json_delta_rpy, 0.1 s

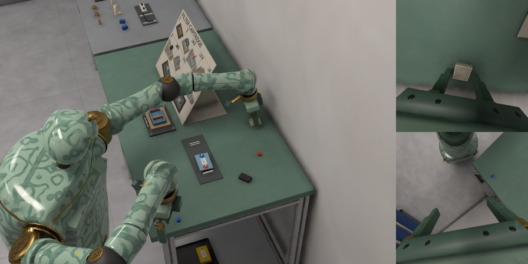R 410 -40 207, 0 0 -100, 0 100 0, 110. L 582 627 27, 19 8 -98, -36 93 0, 50. Base. Camera 739 -895 1461, -18 69 -70, 98 21 -5

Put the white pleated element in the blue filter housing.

{"left": {"position": {"x": 0.0, "y": 0.2, "z": -2.5}}}
